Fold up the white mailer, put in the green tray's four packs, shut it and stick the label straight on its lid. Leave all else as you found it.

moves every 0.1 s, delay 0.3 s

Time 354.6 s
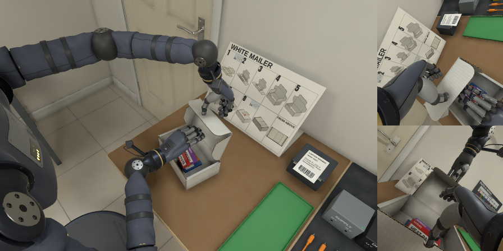C548 R501670378555570545553429546096t515466609i521591625m504593625r488593622l472598606e474663264 L523644390471595494406470484050t515487624i521422626m504422626r487421622l473419609e438597417

R501498474495490505500i500488500m500488500r500488500l500489500 L495504498501500498500t500492499i500505499m500503499
R515498466496486503500i500488500m500488500r500488500e522457449 L490506496501500497500t501484497i500510499m500506499e491501513
R521498461497485503500t500511510i500498500m500499500r500495500l500492499e521446444 L486506492501500496500t500501500i500501500m500501500
R522498461497485503500t500539520i500494498m500498499r500497500l500492500 L484506490501500495500t499505500r500501500
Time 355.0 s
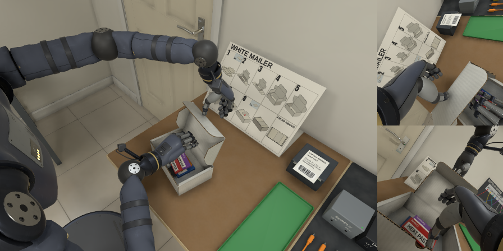C548 R495669371544579543556438556096t515466607i521577626m504578626r488578622l473583610e477657255 L522645390471596495406470484044t515482625i521423626m504423626r487422622l473421609e438598418

R522498463498486502500t500552519i500487496m500495498r500498500l500492500 L481507490501500493500t499508501
R525498463499488501500t501555508i500482494m500490497r500498500 L479508490502500491500t500505500i500498500
R526499463501489500500t501540498i500486496m500491497r500498500l499497500 L479508489502500489500t500504501
R527499464502491499500t502525495l499499500 L478509488502500487500l500501500
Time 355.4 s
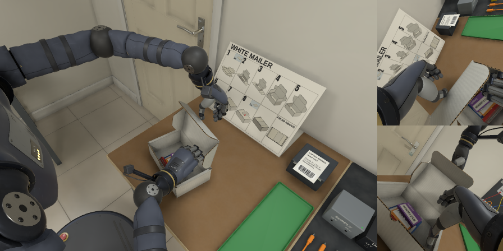C548 R503668355531582548544443569066t516488623i521568625m504572625r488570622l473573609e483635232 L517648387477597496404477484038t515479624i521426625m504425625r487424622l473422609e432599426

R522499470501493499500t499497498i500511505m500501503r500497500l499497500 L478511488502500486500
R516500478501495500500t499491500i500515506m500505504r499500500l500499500 L480511490502500487500e484509514
R508501489501497500500i500512504l500501500 L488507494501500492500t501501500
R503501496500499500500r500501500l500501500 Lt501501500
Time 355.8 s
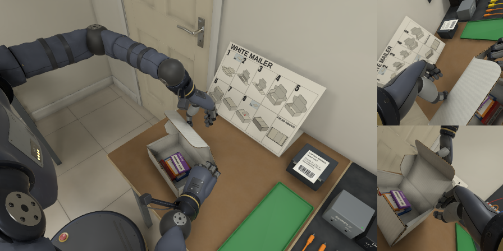C548 R514668340524581553533442574004t517538624i521552620m504562622r488567622l473569609e479620220 L508651383495600500402495483042t514482625i521425625m504425625r487425622l473422609e425603434

Rm500502500
L500501500t501501500
R500501499500500501500t500496500i500504500m500505500r500503500l500503500 L501501501
R501501493500501503500 L506500504500500501500
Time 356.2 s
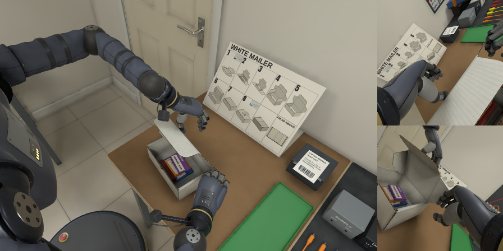C548 R516668336522581554530441575023t515528625i521566625m504566626r487567622l473569609e477620219 L504653381505600501402505483041t515481625i521425625m504425625r487425622l473423609e422604436

R502502486501501507500t500496500i500504500m500505500r500504500l500504500 L513500507500499503500t501502499i500499500m500499500r500499500l500499500
R504502481502502512500t500492500i500507500m500507500r500508500l500508500 L521499511499498504500t500503499
R506503479502503515500t500496500i500504500m500502500r500504500l500504500 L524494512499498505500t500505499i500497500m500497500r500497500l500497500
R507503483503503516500t500490500i500510500m500509500r500510500l500510500 L522477510499497507500t500504500
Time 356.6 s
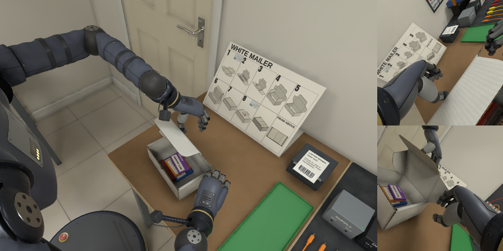C548 R517668334520581554533442575031t515524625i521569625m504571626r487570622l473571609e476618217 L506654382503600501402503483042t515482625i521425625m504425625r487425622l473423609e424604435

R507503488503503517500t500497500i500503500m500502500r500503500l500503500 L515461506498496509500t500504500i500495500m500495500r500495500l500496500
R507503491503503517500t500490500i500510500m500510500r500510500l500510500e503494500 L504453497498497508500t500502501l500496500e512470487
R507502493503503517500t500497500i500502500m500502500r500502500l500502500e506492502 L494455489499498506500t500502501i500496500m500496500r500496500l500496500e508470490
R505503494502503518500t500490500i500510500m500509500r500510500l500506500e507492503 L487464485500499503500
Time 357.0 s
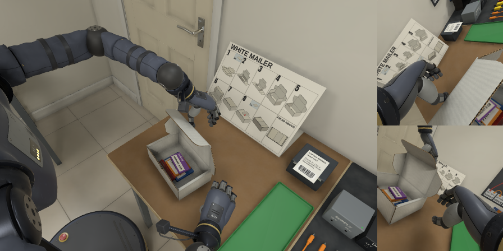C548 R519669327507582557545447572043t515518625i521576625m504576626r487576622l473578609e474615215 L514650386495600499402495480048t515486624i521423625m504422625r487422622l473420609e428601431

R506502495502503517500t500497500i500503500m500503500r500503500l500502500e506494503 L486476486
R505503497503503517500t500489500i500510500m500510500r500510500l500506499 L491489492
R505503498503503517500t500495500i500505500m500505500r500505500l500505498 L497497498
R505504499502503517500t500488499i500512499m500512499r500512500l500511495
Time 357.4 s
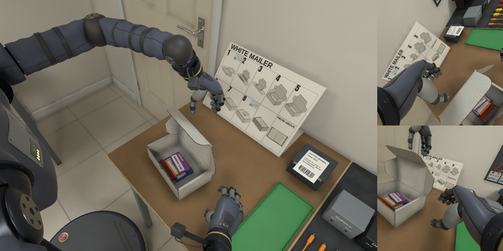C548 R521670324486578561563459567062t515508625i521586626m504585626r487586622l472587610e477611216 L512631381486599497404486477056t515489625i521418625m504418625r487417622l473415609e431589427

R505503500502503517500t500494499i500506499m500506499r500506500l500506497
R504503501503503517500t500488499i500512499m500512500r500512500l499512494
R504503502503503517500t500495500i500504500m500504500r500504499l499506497
R504504503503503517500t500490497i500509497m500511498r500510498l499512493 L500500500
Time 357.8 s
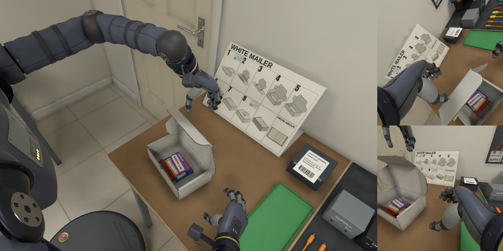C548 R522671323472571564573472563078t515501625i521594626m504593626r487594622l473592608e479612217 L510629380486599497404486477056t515489625i521418625m504418625r487417622l473415609e431588427

R503504503502503516500t500496499i500501500m500503500r500503500l499506497
R502503503502502514500t500490495i500515494m500510496r500510496l499513492
R501502503502502510500t500487493i500517490m500512492r501511493l499513490
R501501501501501505500t501481488i500524483m500520485r500520485l497519483
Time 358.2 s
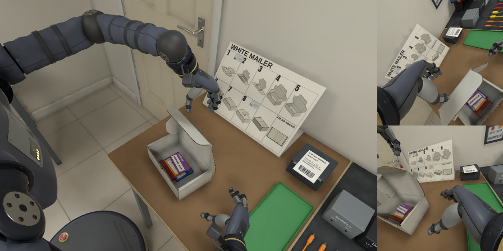C548 R524672324458559569580489558096t515490624i521601626m504603625r487604621l473599605e481615220 L510629380486599497404486477056t515489625i521418625m504418625r487417622l473415609e431589427

Rt499484488i500514488m501515489r500515489
R500500500t499489490i500509491m501511491r500509493
Rt500495495m500505496r500505496l499504495
Rt500498498
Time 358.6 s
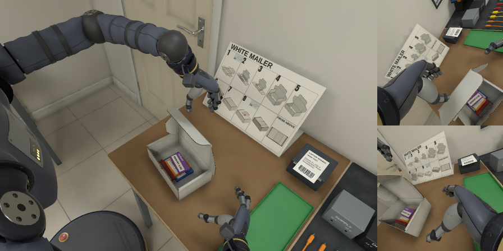C548 R524673325451550571583500556096t516471614i521625612m503623614r487623611l471619591e482616221 L511629380486599497404486477056t515489625i521418625m504418625r487417622l473415609e431589427

L497500499i500501500m500501500
L488500494501499498500
L476500488501498495500t500498500r500501500l500501500
L464499481502498492500t500493499i500502500m500501500
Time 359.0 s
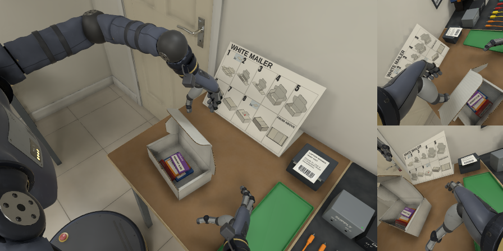C548 R524673325451550571583500556096t515464607i521629607m504630608r487630605l469625584e482617221 L510629380486599497404486477056t515489625i521418625m504418625r487417622l473415609e431589427

L456499476503497490500t500498500m500502500r500502500l499502500
L453500474503497489500t500495500i500504500m500503500e491495509
L454504475503497489500t500503500i500499500m500501500l499500500
L459513477505496488500i500499500m500499500l500499500
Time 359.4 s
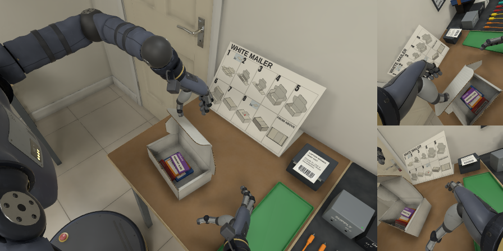C548 R524673325451550571583500556096t515463606i521629607m504630608r487631605l469625584e482617221 L502629375493600499404493474053t515486625i521419625m504419625r487418622l473416609e428589431

L467524481506495486500t500505500i500496500m500497500r500498500l500498500
L477533485506495484500
R501499501t501504504i500495505m500495505r500495504l502496505 L485537488506495484500t500504500i500496500m500496500r500496500l501499500e519520479
R504497504498500501500t500505505 L490537492506495485500l501499500e518521478
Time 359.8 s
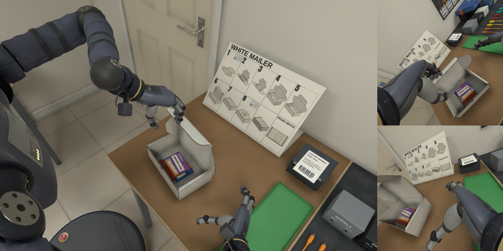C548 R524673325451550571583500556096t515463606i521629607m504630608r487631605l469625584e482617221 L482632364514599506406515469052t515486624i521420625m504420625r487419622l472417609e428590431

R509493507496500502500t500509508i500491508m500491508r500491508l502492508 L495535495507495484500t500504500i500496500m500496500r500496500l500495500e518522476
R514489511494500503500t500511508i500488509m500488509r500489509l501489510 L504531501507496484500t500504500i500497500m500496500r500496500l500497501
R517487513493500504500t500510506i500488509m500488509r500488509l501490509 L512526505507496485500t500504500i500496500m500496500r500496500l500496499
R515489513494500503500t500507504i500487508m500488508r500487508l500491508e517487514 L514520507506497487500t500505500i500496500m500496500r500496500l500497499
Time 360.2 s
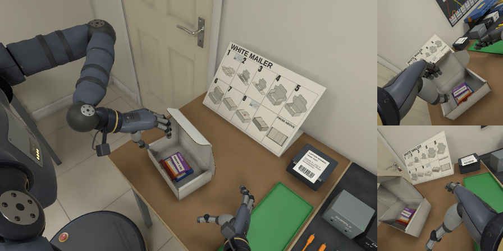C548 R525672326451551570583502556096t515467610i521625611m504626612r487626608l471621588e484616223 L476647361536592516415539464060t515490624i521416625m504416625r487415622l473414609e435599422

R512492511495500502500t500505502i500487506m500487505r500487506l500489508e518478514 L514516507506497489500m500497500
R511492510496500501500t500504502i500491504m500487503r500487503l500490506e518475515 L514514508505498490500i500498500r500498500e503512491
R513492513496500501500t500506503i500489502m500488501r500489501l501489506e519477519 L518517510506497488500t500505500i500495500m500495500r500495500l499494498e498525496
R516493519497500501500t500508504i500492501m500487500r500488500e520480524 L522520513507497486500t500503500i500497500m500497500r500497500l500496499e494535497
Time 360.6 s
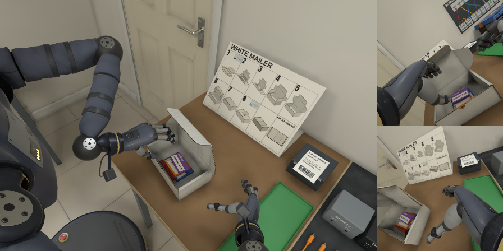C548 R531668331448554566582511556096t515479618i521610622m504611623r487611619l472609599e490611228 L482657363553580526428560465070t515496625i521411625m504411625r487410622l473411609e438605416

R517495525498500501500t500508504i500487500m500488500r500487500l500497502e520486528 L523520514507497487500t500509500i500491500m500491500r500491500l500492497e491536499
R516498528t500510503i500487500m500488500r500487500l500493503e518493529 L522517515506498488500t500503500i500497500m500497500r500497500l500497499e489532501
R513500526499500500500t500510501i500487500m500488500r500488500l500489503e514497526 L520515514506499489500t500509499i500492500m500490500r500490500l499492496e488529502
R510500520t500509500i500487500m500488500r500488500l500488502e511497522 L518514512506499490500t500508498i500493499m500491500l499493496e489526500
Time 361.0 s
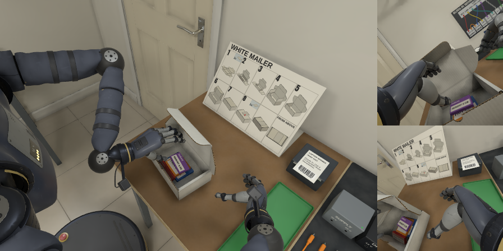C548 R537665337447556563582515556094t515486622i521597625m504594625r487595621l473597606e499602238 L491664367566567536441575469079t515500625i521406625m504407625r487406622l473405607e437617414

R505499512t500512500i500489500m500490500r500494500l500488500 L511514508504499492500r500493500e490524498
Rt500513500i500495500m500495500r500495500l500495500 L504516504503500495500i500497499m500495499e489523498
R500500500t500513500i500497500m500497500r500497500l500496500 L500512501e492517498
Rt500512500i500498500r500497500l500497500
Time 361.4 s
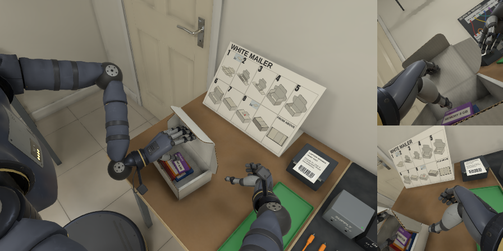C548 R543665347446557562582516556066t515499624i521580625m504579625r487579621l473584609e503601247 L499670373574553542454585474096t515511623i521396625m504396626r487395622l472398603e432629414

Rt500503500
Rt501513499i500492499m500496499 L502503501500500500500t501507498
Rt500505500i501500500m500500501 Lt501508498
Rt501511499i500496500m500498500 L501503501t501509497m501501501
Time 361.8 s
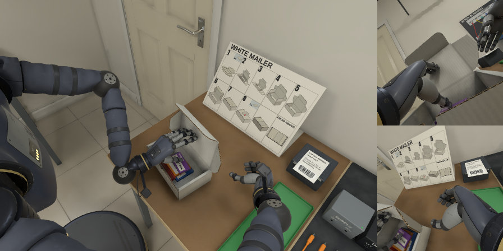C548 R542664347447557563582516555045t515514624i521575625m504575625r488575621l473577609e503601247 L499673373575549543457587476096t515507624i521394624m504392625r487394622l472398604e430633414

Rt500499501i500504501m500502501 Lt501510497
Rm500501500 Lt501511496
R502501501i500503500 Lt501512495
Lt501513495m500501500
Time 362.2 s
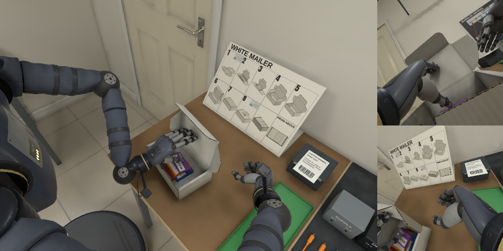C548 R543664347447557563582516555034t516523624i521571625m504573625r488575621l473577609e503601247 L499673373576549543457587476096t515507625i521394624m504393625r487394622l472398604e430633414

Lt501514495
Lt501515495
Lt501515494
Lt501516494
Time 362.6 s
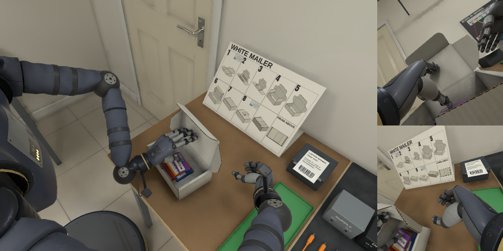C548 R543665347447557563582516555039t515520625i521574625m504574625r488575621l473577609e504602247 L500673374576549544458587476096t515508624i521394624m504394625r487394622l472398604e430633414

Lt501516494
Lt501516494m499500500
Lt501517493
hold
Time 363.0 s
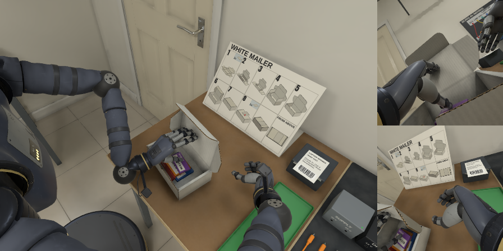C548 R543665347447557563582516555039t515520625i521574625m504574625r488575621l473577609e504602247 L500672374576549543458587476096t515509624i521394624m504394625r487394622l472398603e430633414

Lt502517493
Lt502518492m500499500
hold
hold
Lt501519492
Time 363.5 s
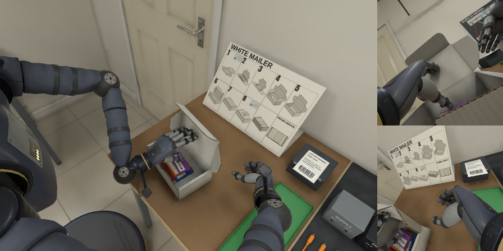C548 R543665347447557563582516555039t515520625i521574625m504574625r488575621l473577609e504602247 L500672374576549544458587476096t515510624i521394624m504395625r487394622l472398603e430633414

Lm500498500
Lt501520491
Lt502520491
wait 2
R494500506
R487500511e503490505 Lt502520491
R480499514e503485505
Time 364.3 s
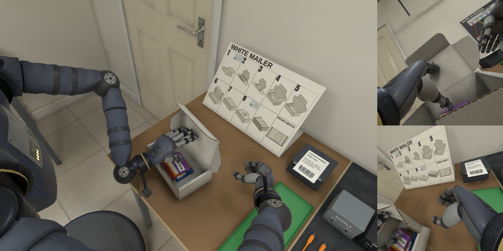C548 R543665347447557563582516555039t515520625i521574625m504574625r488575621l473577609e504602247 L500672374576548544458587476096t515510624i521394624m504394626r487394622l472397603e430633414

R477499513499500501500e503484504
R474498506e499486498 Lt502521491m500499499e500501499
R475497499e496487492 Lt501520491
R475497499e497488494
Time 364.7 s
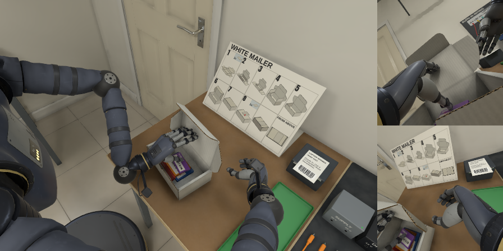C548 R537664352447557563582516555039t515520625i521574625m504574625r488575621l473577609e505597249 L500672374576548544458587476096t515510624i521394624m504394626r487394622l472397603e430633414

R476498504r500499500e499489499
R477498511
R480499517t500503500i500496500m500496500r500496500l500496500
R484500521t500506499i500498500m500498500
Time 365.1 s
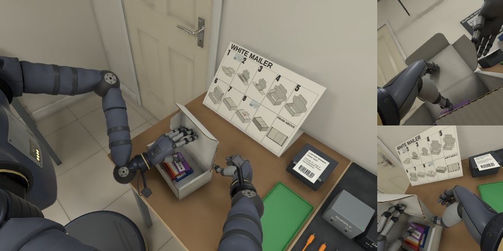C548 R526663353446557562582517555038t515521625i521574625m504574625r488575621l473577609e504591247 L500672374576548544458588476096t515511623i521394624m504394625r487394622l472397603e430632414

R488502523t501512497i500495499m500497499r500495500l500494500 Lt502519492m500499501
R492502524t502518495i500492498m500495498r500495500l500495500
R497502523t502514497m500496499
R500501515t502503500i500498500m500499500 Lm500501500
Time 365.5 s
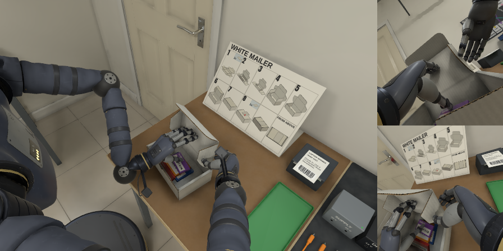C548 R518663360446557562582517555032t514525624i521571625m504572625r488571621l473573609e506591252 L500672374576548544458588476096t515511623i521394624m504393625r487394622l472397603e430632414

R501501506t501501501i500499501m500499501r500497500l500498500 Lt502518492
Rt501499501l500497500
Rt500501500m500498500r500497500
Rt500502500i500498500m500497500r500497500l500497500
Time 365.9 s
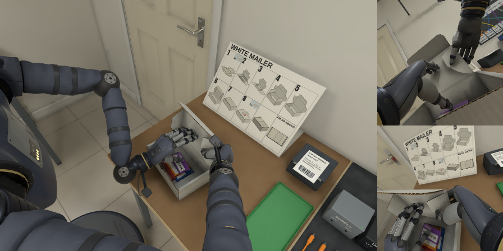C548 R516663367446557562581517556016t515536622i521565624m504568624r488567621l473569609e507591257 L500672374576549543458587476096t515511623i521394624m504393625r487394622l472397603e430632414

Rt500503500l500497500
Ri500497500r500498500
Rt500504499i500497499m500498499r500498500l500498500
Rt501505498i500496499
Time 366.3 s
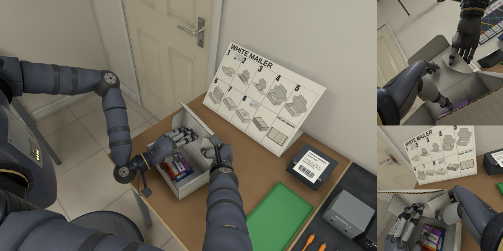C548 R516663367446557562582517555015t515536622i521565625m504566625r488564621l473566609e507591257 L500672374576549544458587476096t515510624i521394624m504393625r487394622l472397603e430632414

Rt501507498i500496499m500498500 Lt502517493
Rt501508498m500498500r500498499
Ri500496499m500498500r500497499l499499500 Lt501516493
Rt500506498i500495499m500497499l499498500
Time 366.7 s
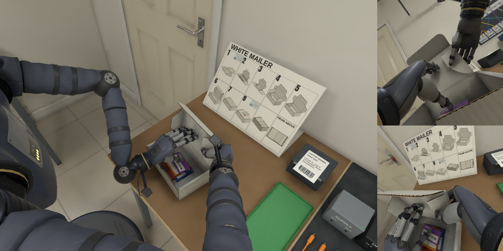C548 R516663367446557562582517555010t516538622i521562624m504563624r488562622l473563609e507591257 L500672374576549544458587476096t516511624i521394624m504393625r487394622l472397603e430632414

Rt500506498
Rl500498500
R501500500t500503499i500498499m500499500r500499500l500499500 Lt502515494
R502498498t501500500i500501500m500501500r500501500l500501500
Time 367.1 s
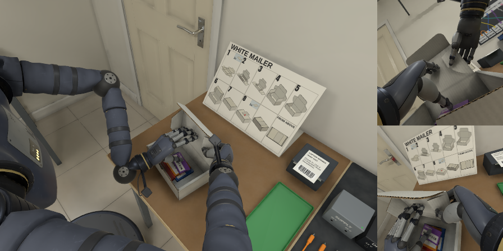C548 R516663367446557562582517555005t516540622i521560625m504561624r487560621l472561609e507591257 L500672374576549543458587476096t515510624i521394624m504393625r487394622l472397603e430632414

R505497491499501501500t500499500i500502500m500502500l500503500
R508497480t500498500i500503500m500503500r500503500l500504500 Lt502514494
R514499470t500500499i500501500m500501500r500500499l500501500
R522501463t500500499i500501500m500501500r500500499l500502500e491498476
R522504465502500500500t500490501i500507500m500507500r500508500l500510500e491505477
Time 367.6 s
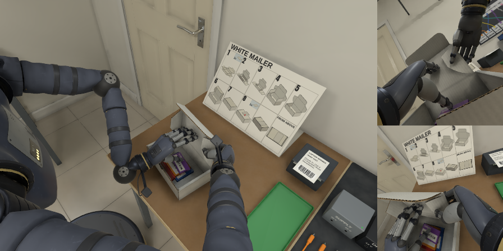C548 R518662363446557562582518554011t516537623i521563625m504564624r487563622l472563609e506589254 L500672374576549543458587476096t516510624i521394624m504394625r487394622l472397603e430632414

R513508472506500500500t499478502i500517500m500516500r500515501l499515501 Lt501515494
R503513479509500500500t499486502i500509501m500508501r500509500l500509500
R498513483511500500500t499485501i499511500m500511500r500511500l501510499
R495513485511501500500t500493500i499503500m500504500r500505500l501505499
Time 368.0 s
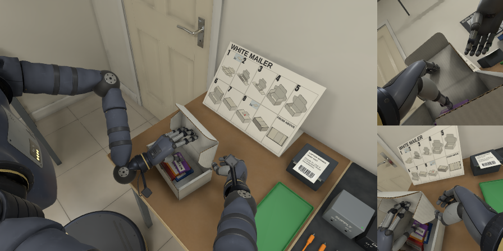C548 R525663349446555564582515555029t516528623i522572625m504572625r487571622l472573610e502592244 L500672374576549544458587476096t516509624i521394624m504393625r487394622l472397603e430633414

R493513487511501500500t500486500i500512500m500512500r500512500l500513499
R489516489511501500500t500494500i500504500m500504500r500504500l500505500
R484522491510501500500t500489500i500511500m500510500r500510500l500509499
R478526495507501500500t500484500i500515500m500515500r500515500l500511496
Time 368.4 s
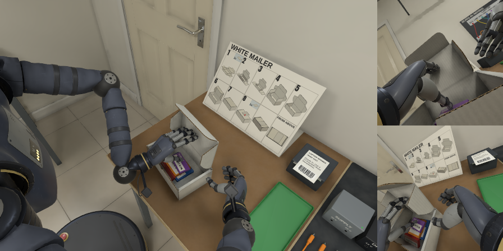C548 R523668343447544573582506556054t515513624i521583625m504583625r487582622l473584609e496606235 L500672374576549544458587476096t515509624i521394624m504394625r487394622l472397603e430633414

R473527503t500478498i500519497m500523498r500523499l499518492
R474523511501500500500t500477494i500524491m500521495r500524494l500517490
R479517517t500478491i500522488m500523489r501521490l498522484
R484512519t501477485i500520487m500520487r500522484l497519483
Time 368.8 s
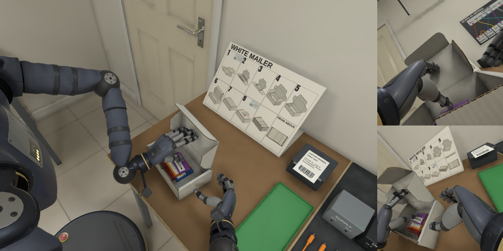C548 R514678341448536577583500556091t515494624i521601625m504601625r487600622l473598606e492617232 L500672374576549544457587476096t515509624i521394624m504394625r487394622l472397603e430633414

R487511519t500483487i500514489r500516488
R489508517t500490490m500509493r500509493
R495503511t500492491l499504496
R498501505t501497494r500501499l499504496
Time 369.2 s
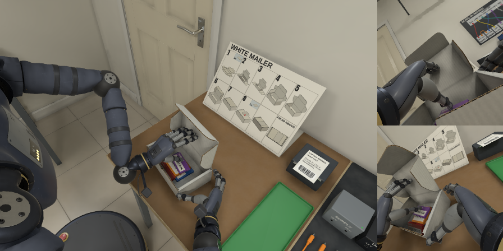C548 R507683347448536577583500556096t514473614i521624612m504624613r487625609l471619590e491622234 L500672374576549544458587476096t515509624i521394624m504394625r487394622l472397603e430633414

Rt502498496l499503496
hold
Rt503499498 Lt503515494
Rt504499498
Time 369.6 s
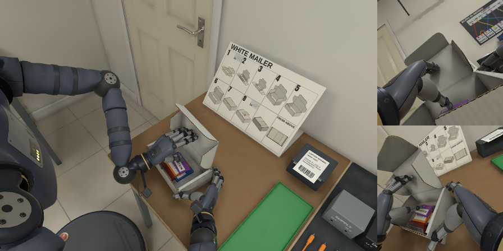C548 R505685350447536577582500557096t513463605i521630607m504631608r487631605l469624585e492625236 L500672373576549544457587476096t515509624i521394624m504394625r487394622l472397603e430633414

hold
Rt505499499
hold
hold
R499500504t505500500 Lt503515494
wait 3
Rt504500501
Rt504501501
Rl500502498 Lt504515494
hold
Rt504501502
hold
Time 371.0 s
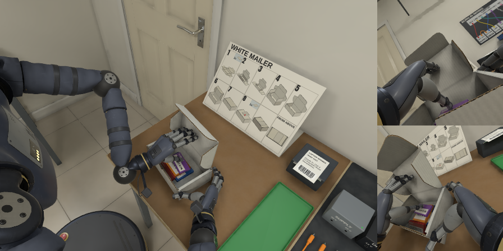C548 R505685350447536577582500557096t515463605i521630607m504631608r487631604l469623585e492625237 L500672373576549544457587476096t515509624i521394624m504394625r487394622l472397603e430633414

Rt504502502
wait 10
Rt503502502
hold
hold
hold
hold
Lt503515494
hold
hold
hold
Lt502515494
hold
Rt504502502
hold
Rt503503501
hold
hold
hold
Rt504503503
hold
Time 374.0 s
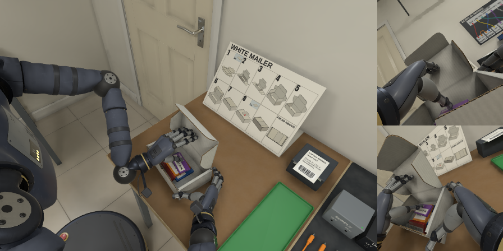C548 R505685350447536577582500557096t515463605i521630607m504631608r487631604l469625583e492625237 L500672374576549544457587476096t515509624i521394624m504394625r487394622l472397603e430633414

Rt504504503
hold
Rt504504503
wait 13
Rt503503502
hold
Rt501506506i500495505m500494505r500495505l501496505
Rt500506506
Rt501505506i500494505m500494505r500495504
Rt501502501i500497501m500499500r500493505l502494506
Rt502504502i500495502m500500499
Rt502504503m500500499
Rt502505504
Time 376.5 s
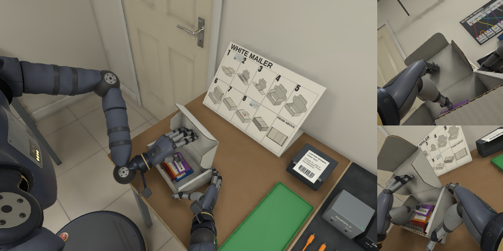C548 R505685350447536577582500557096t514464607i521626611m504624614r487625609l470621588e492625236 L500672373576549544457587476096t515509624i521394624m504394625r487394622l472397603e430633414

Ri500497502
Rt501504503
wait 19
Rt502503502r500498501
hold
hold
hold
hold
hold
hold
hold
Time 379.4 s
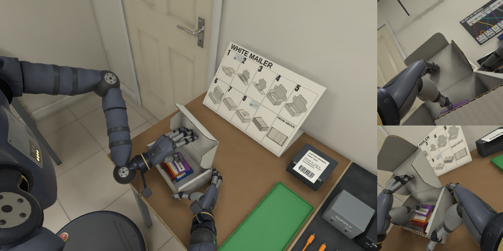C548 R505685350447536577582500557096t514464606i521625611m504624613r488620613l472616593e492625236 L500672374576549544457587476096t515509624i521394624m504394625r487394622l472397603e430633414

hold
hold
hold
hold
hold
hold
hold
Rt502505503i500498501
hold
hold
Rt501506505i500496503r501500500
hold
Rt501507506i500495503m500499500
Rt501504503i500496502
Rr499499500
Rm500501500
hold
hold
Rr501501500
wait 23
Lm501500499
hold
hold
Lm499500500
Lm499500501
hold
hold
hold
Rt502503502i500495503r499499500
hold
hold
Rt502505504i500497502r500501500
Rt501506505i500496502m500499500
hold
Rt501505504i500496502r500499500
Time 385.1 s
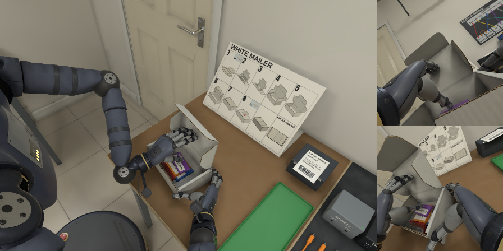C548 R505685350447536577583500556096t514464606i521625611m504624613r487621613l472616593e492625236 L500672374576549544457587476096t515509624i521394624m504394625r487394622l472397603e430633414

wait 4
Rt502504502r500501500
hold
hold
Rt502506505r500499500
hold
Rt502507506i500496503
Rt501505504i500496502
Ri500496502m500501500r500501500
Rt501504503
R502498500t501502501i500498501
R508494491t501500500i500500501m500499500r500499500
R512489485497502498500t502503502m501500500r500499501l500501500
R510483484490502495500t501505504i500498501m500499500r500504497l499505495
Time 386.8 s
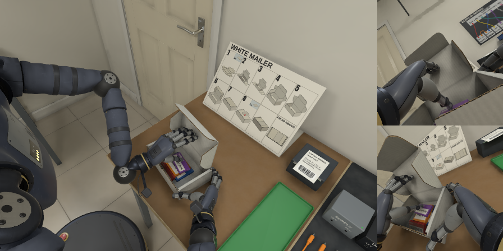C548 R505685350447536577582500557096t513464607i521625611m504625613r487621612l472616593e492625236 L500672374576549544457587476096t515509624i521394624m504394625r487394622l472397603e430633414

R505480487486503494500t501506505i500497501m500499501r500500501l499500500
R502479490484503493500t500500501i500496503m500499502r500497502l500497503
R498483493484503492500t500505505i501490508m500491508r500487508l500489509
R495486495484503492500t500509507i501490508m500489509r500487508l500488509
